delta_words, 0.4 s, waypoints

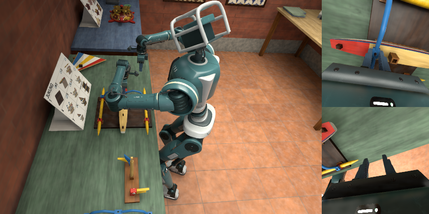R -54 923 1314, 1 100 1, 4 -1 100, 40. L -153 970 1097, 0 100 0, 9 0 -100, 19. Base. Camera 1062, 7 70 71, 100 -9 0

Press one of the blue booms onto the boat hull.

R right 0 L up 3 tipaway 0 close 19 B500500500
